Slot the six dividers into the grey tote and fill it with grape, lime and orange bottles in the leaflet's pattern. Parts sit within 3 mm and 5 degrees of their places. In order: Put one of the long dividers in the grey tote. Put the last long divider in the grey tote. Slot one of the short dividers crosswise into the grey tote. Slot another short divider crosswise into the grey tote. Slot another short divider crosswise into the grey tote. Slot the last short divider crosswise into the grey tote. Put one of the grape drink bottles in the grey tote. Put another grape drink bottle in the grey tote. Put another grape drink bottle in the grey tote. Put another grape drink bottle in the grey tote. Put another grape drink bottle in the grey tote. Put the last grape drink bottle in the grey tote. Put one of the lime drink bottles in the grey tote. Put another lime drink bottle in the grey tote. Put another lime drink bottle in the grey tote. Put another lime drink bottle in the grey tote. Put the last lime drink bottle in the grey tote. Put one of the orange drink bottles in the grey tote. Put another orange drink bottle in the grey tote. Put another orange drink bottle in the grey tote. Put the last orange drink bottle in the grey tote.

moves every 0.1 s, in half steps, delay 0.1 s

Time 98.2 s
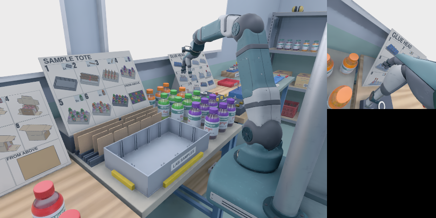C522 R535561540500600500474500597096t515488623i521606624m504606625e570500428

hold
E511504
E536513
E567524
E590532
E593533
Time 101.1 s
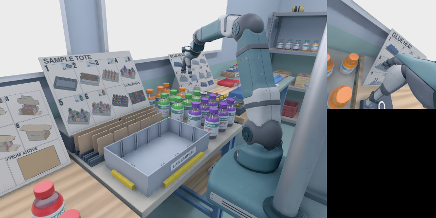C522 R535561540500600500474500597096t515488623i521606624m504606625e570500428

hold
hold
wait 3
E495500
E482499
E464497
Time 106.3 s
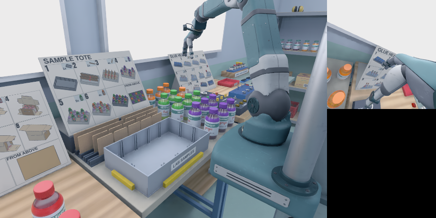C522 R535534540500600500474500597096t515488623i521606624m504606625e570475428

R500474500e499462502
R500488500e499478502
hold
hold
hold
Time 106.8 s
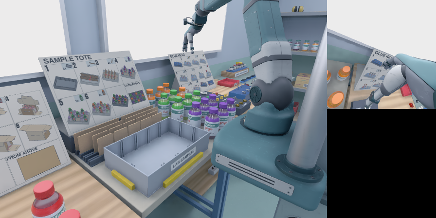C522 R535529540500600500474500597096t515488623i521606624m504606625e570468428

hold
E501500
E514501
E540502
E574504
E606505
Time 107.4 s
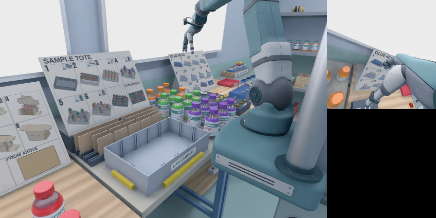C522 R535529540500600500474500597096t515488623i521606624m504606625e570468428

E628506
E637507
E632507
E614506
E583504
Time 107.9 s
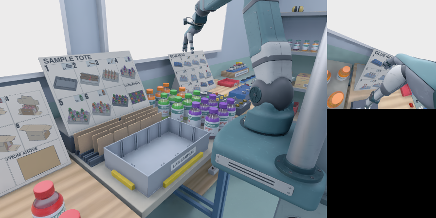C522 R535529540500600500474500597096t515488623i521606624m504606625e570468428

E548502
hold
hold
hold
hold
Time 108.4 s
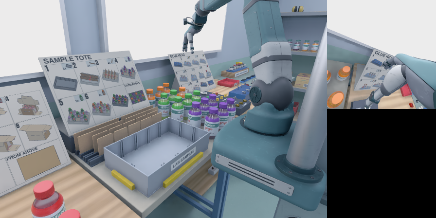C522 R535529540500600500474500597096t515488623i521606624m504606625e570468428

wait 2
B499500499
B494500495
B485500488
B475500481
B465501474
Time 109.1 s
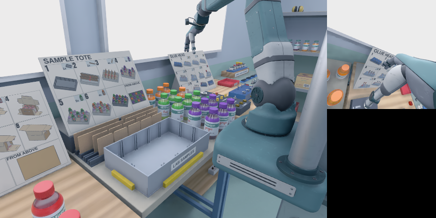C522 R540529539500600500475500597096t515488623i521606624m504606625e573468426

R502498498 B457501467
B450502462
R502498498 B444502457
B439503453
R502498498 B435503451
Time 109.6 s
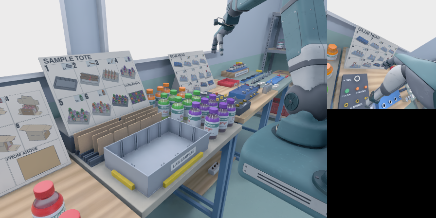C522 R579529527500600500488500599096t515488623i521606624m504606625e597468411

B432503450
R500500500 B431503449
B432503448
R500500500 B434503449
B437503452
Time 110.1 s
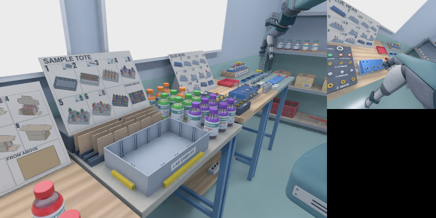C522 R633529500500600500508500600096t515488623i521606624m504606625e628468383

B441503455
B447502461
B454502467
B462502472
B471501478
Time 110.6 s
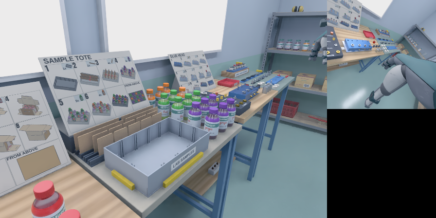C522 R673529470500600500524500597096t515488623i521606624m504606625e649468356

R498500501 B481501487
R495502503 B490501494
R497502504 B498501500
B503501507
B505501515
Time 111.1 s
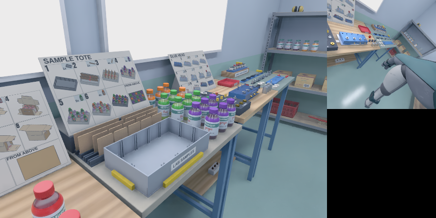C522 R683529460500600500528500596096t515488623i521606624m504606625e654468347

B507501524
B509501532
R498500501 B511501538
B513501545
R498500501 B515501552
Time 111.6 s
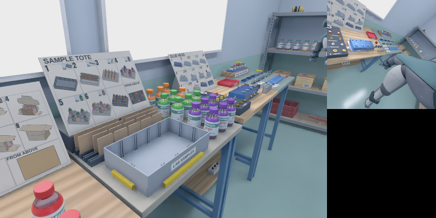C522 R664529467500600500518500598096t515488623i521606624m504606625e648468351

B517501559
R498500501 B519502564
B520502568
B520502571
B521502575
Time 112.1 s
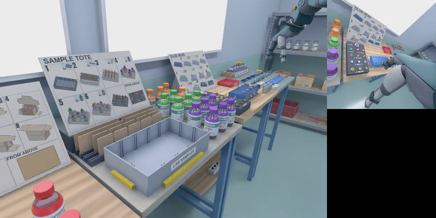C522 R619529475499600500494500600096t515488623i521606624m504606625e630468358

B522502579
B522502579
R498500500 B522502581
B522502581
B522502580
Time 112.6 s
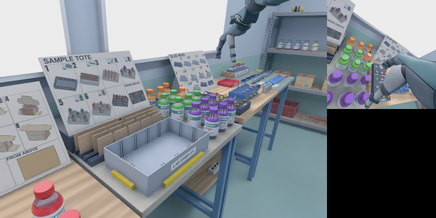C522 R561529469500600500465500594096t515488623i521606624m504606625e607468361

B522502578
R501500498 B521502576
B520502573
B518502569
B517502563
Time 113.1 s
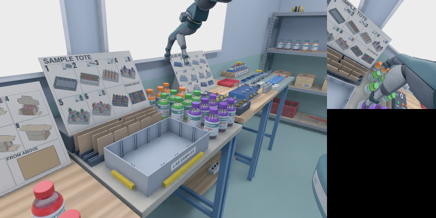C522 R509529446500600500438500579096t515488623i521606624m504606625e584468356

B516502558
R500500500 B514502552
B512502545
B510502538
B508502531
